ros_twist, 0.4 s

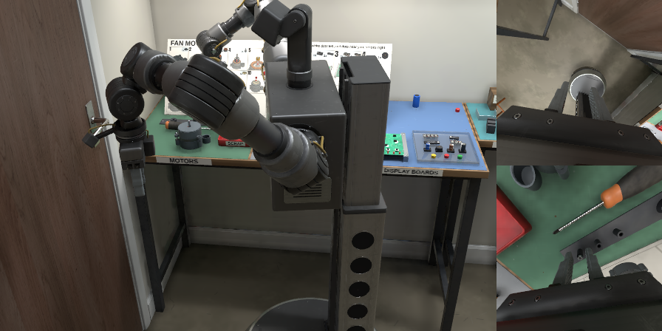R 325 -608 39, 0 1 -100, 88 -48 0, 24. L 428 280 302, 0 0 -100, 13 -99 0, 39. Base. Camera 165 1320 962, 2 -86 -51, -100 1 -4

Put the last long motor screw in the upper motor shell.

right_twist: {linear: {x: 0.001, y: 0.000, z: -0.002}, angular: {x: -0.01, y: 0.02, z: 0.00}}
right_gripper: {position: 0.006}
left_twist: {linear: {x: 0.000, y: 0.000, z: 0.000}, angular: {x: 0.00, y: 0.00, z: 0.00}}
left_gripper: {position: 0.039}
cmd_vel: {linear: {x: 0.000, y: 0.000}, angular: {z: 0.000}}
